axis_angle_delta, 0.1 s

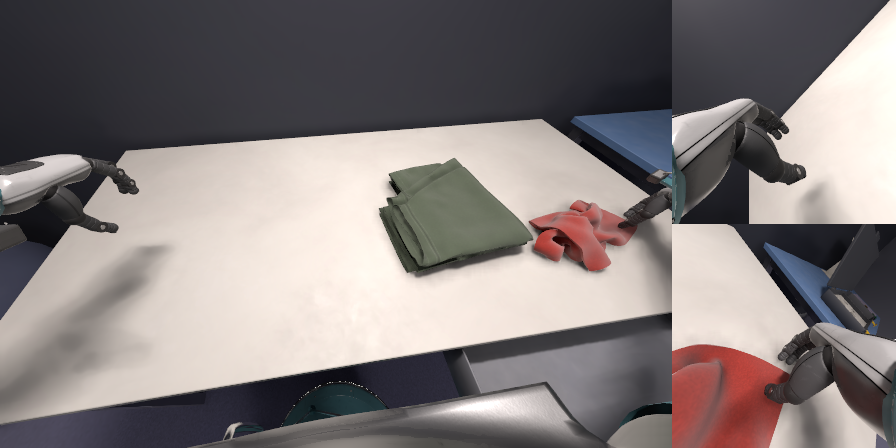R 437 -803 816, 8 7 -99, 46 -89 -2, 44, tips 16 19 124, 21 76 125, 4 80 125. L 483 316 983, 25 -5 -97, -95 17 -26, 56, tips 15 -11 125, 22 -82 125, 4 -83 125. Base. Head -8 52. Camera 182 -10 1260, 61 -8 -79, -14 -99 0

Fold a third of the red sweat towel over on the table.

right position: -0.2 0.3 -0.3; rotation: 0.84 0.54 -0.04 0.4; gripper: 2.2; thumb: 0.1 1.5 -0.2; index: -0.1 -1.1 -0.2; middle: 0.0 -0.9 -0.1
left position: 0.0 0.0 0.0; gripper: 5.7; thumb: 0.0 0.0 0.0; index: 0.0 0.0 0.0; middle: 0.0 0.0 0.0
base: 0.0 0.0 0.0
